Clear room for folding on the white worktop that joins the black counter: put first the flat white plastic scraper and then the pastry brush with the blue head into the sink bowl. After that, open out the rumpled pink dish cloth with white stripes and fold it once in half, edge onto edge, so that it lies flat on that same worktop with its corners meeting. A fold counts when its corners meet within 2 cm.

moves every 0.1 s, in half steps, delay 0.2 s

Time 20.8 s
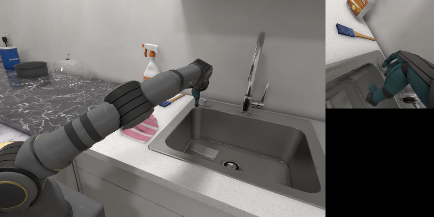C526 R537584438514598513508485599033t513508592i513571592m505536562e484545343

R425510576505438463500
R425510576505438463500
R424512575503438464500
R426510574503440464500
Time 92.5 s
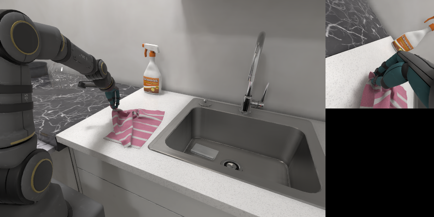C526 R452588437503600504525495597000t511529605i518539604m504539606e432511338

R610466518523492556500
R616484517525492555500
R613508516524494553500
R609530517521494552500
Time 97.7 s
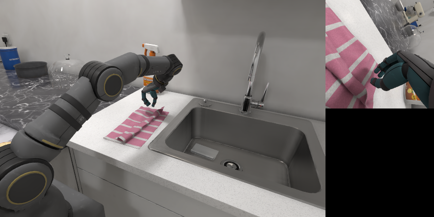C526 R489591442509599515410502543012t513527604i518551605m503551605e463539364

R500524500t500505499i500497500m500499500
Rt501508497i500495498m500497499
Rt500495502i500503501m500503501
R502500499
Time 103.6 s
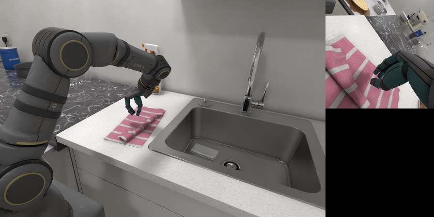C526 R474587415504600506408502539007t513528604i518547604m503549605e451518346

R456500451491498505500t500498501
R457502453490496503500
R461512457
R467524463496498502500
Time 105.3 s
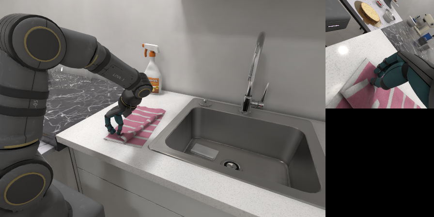C526 R459598398502600500407502536015t513526605i518553605m503554605e443513338

R510500497t500481500i500518500m500517500
R510500497t500481500i500518500m500518500
R510498497t500484499i500514500m500522499
R510500497t500489498m500519498
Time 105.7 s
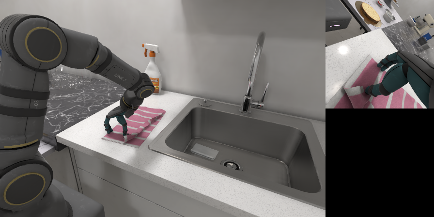C526 R461598398502600500407502536058t513504605i518576606m503574606e444513338

R510500497i500505499m500514498
R512500496m500501500
R512498496m500495501
R510498497
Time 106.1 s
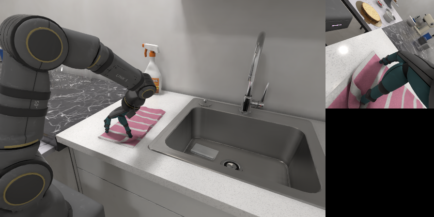C526 R462598397502600500407502536081t513490603i518588605m503596604e444513338

R510500497
R510500497
R510500497
R510500497
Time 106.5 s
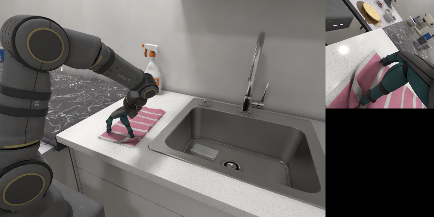C526 R464598396502600500407502536081t513490603i518589604m503590605e445513338

R510500497
R510500497
R510498497
R510498497
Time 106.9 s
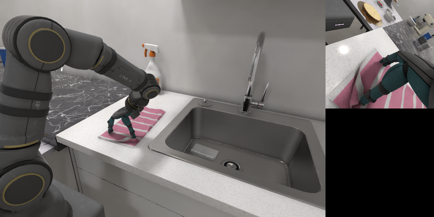C526 R466598396502600500407502536081t513490603i518589604m503590605e445513338

R510500497
R510500497
R510500497
hold
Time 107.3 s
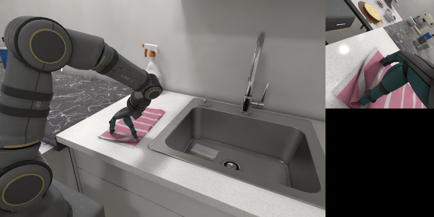C526 R467598395502600500407502536081t513490603i518589604m503590605e446514338

hold
hold
hold
hold
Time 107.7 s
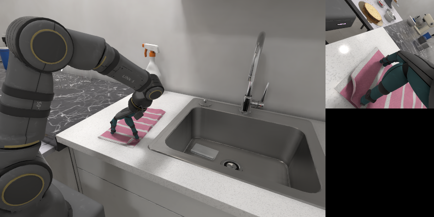C526 R468598395502600500407502536081t513490603i518589604m503590605e446514338

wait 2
R494496497502504508500
R488494490506508515500
R484494483506510515500
R485498476505510509500
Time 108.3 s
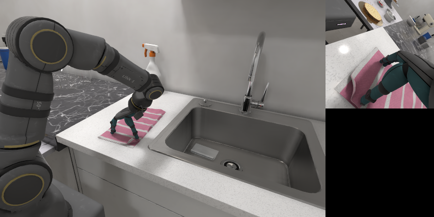C526 R468598395501600500407501536081t513490603i518589604m503590605e446514338

R489500472502508504500
R496500471
R503502471
R508502473
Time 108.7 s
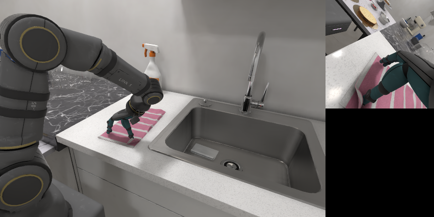C526 R465597391494600503409493541081t513490603i518589604m503590605e444512335

R508502473
R509500475
R509498475
R510496476
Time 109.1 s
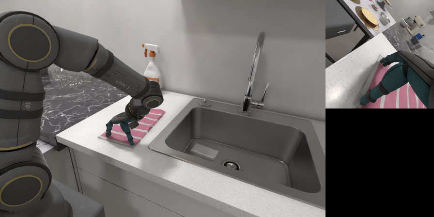C526 R465598386494600503410493542081t513490603i518589604m503590605e443512333

R508490477
R507482483
R506472486
R504466491
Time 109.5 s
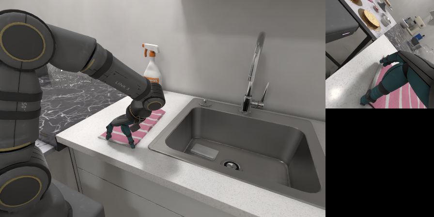C526 R467597382494600503410493542081t513490603i518589604m503590605e442511331

R503474494
R502486499
hold
hold
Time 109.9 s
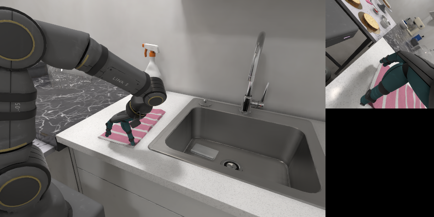C526 R467592380494600503409494542081t513490603i518589604m503590605e440510329

hold
R504480498
R507458496
R516430491
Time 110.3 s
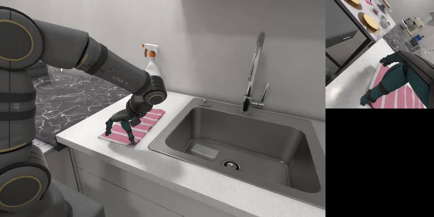C526 R467592380494600503409493542081t513490603i518589604m503590605e440510329

R525412487497502499500
R538402477497510499500
R548402467496518497500
R560406459498524496500
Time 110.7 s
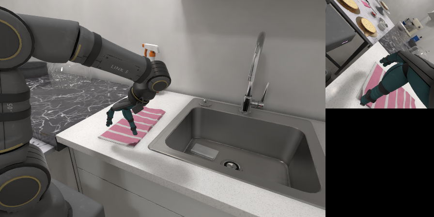C526 R470579378495600503410494543081t513490603i518589604m503590605e437510327

R563414457497526495500
R554432462498522496500
R539452472496518497500
R524474485
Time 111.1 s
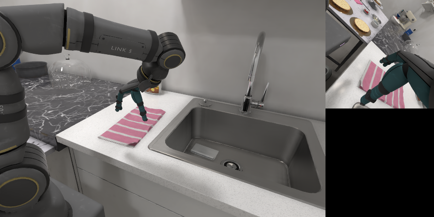C526 R480563371498600502417497555081t513490603i518589604m503590605e436509324

hold
R504498500
hold
hold
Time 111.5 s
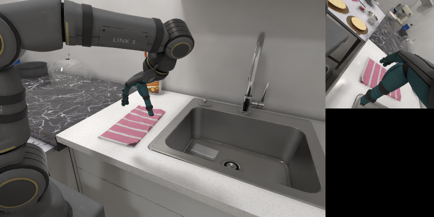C526 R484559368498600501420498560081t513490603i518589604m503590605e436509324

hold
hold
R501500502
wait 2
R494512510
R485528519500498500500
R473548535501496502500
R463564545
R454578554501496502500
